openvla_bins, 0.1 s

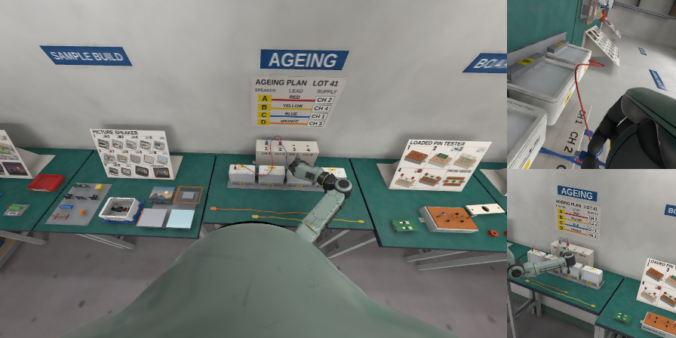R 233 -33 891, -5 -55 83, -100 -4 -9, 0, tips 23 41 129, 24 67 132, 9 54 76, -14 51 67. Base. Camera 1676, 0 -58 -81

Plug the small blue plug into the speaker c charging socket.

128 129 130 129 129 127 1 128 128 128 128 128 128 128 128 128 128 128 128 128 128 128
